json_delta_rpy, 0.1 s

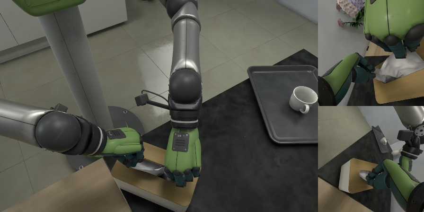R 629 -30 154, 26 2 -97, -8 100 0, 0, tips 14 39 125, 24 48 125, 6 48 126, -10 41 59, -21 40 53. L 728 51 151, 25 5 -97, -69 71 -14, 0, tips 16 -40 125, 24 -49 125, 5 -48 126, -10 -40 58, -21 -40 53. Camera 882 -97 708, -52 31 -80, 52 86 -1

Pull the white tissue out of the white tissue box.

{"right": {"position": {"x": -0.4, "y": 0.5, "z": 2.9}, "little": {"little_x": -0.1, "little_y": 0.3, "little_z": -1.0}}, "left": {"position": {"x": -0.1, "y": 0.5, "z": 3.0}}}
